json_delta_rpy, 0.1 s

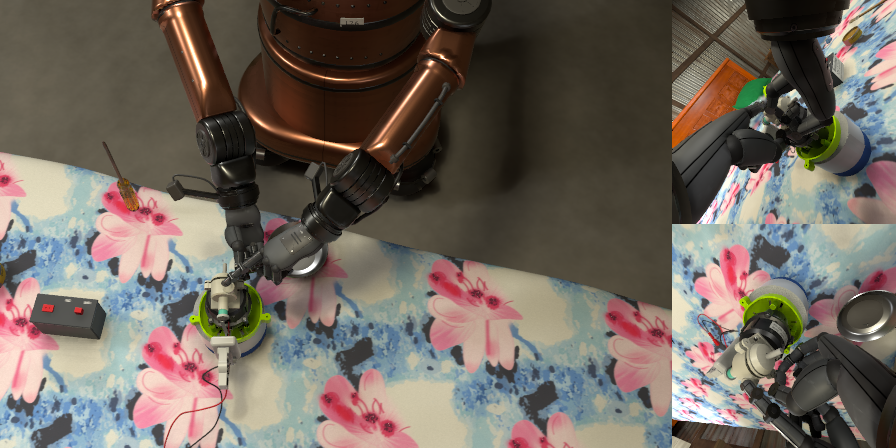R 758 23 174, 92 36 -12, -16 8 -98, 0, tips 15 33 90, 15 47 92, 6 37 56, -8 35 50. L 732 60 159, 23 -17 -96, -71 64 -29, 5, tips 19 -60 89, 23 -120 83, 4 -34 54, -8 -32 49. Camera 1172 264 1273, -44 -11 -89, -25 97 1

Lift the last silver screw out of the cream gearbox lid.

{"right": {"position": {"x": -0.1, "y": 0.7, "z": 0.0}, "rotation": {"roll": -2.4, "pitch": -0.9, "yaw": 0.0}}, "left": {"position": {"x": 0.2, "y": -0.7, "z": 0.5}, "grip": 0.03, "index": {"index_x": 0.1, "index_y": -1.7, "index_z": -1.7}}}
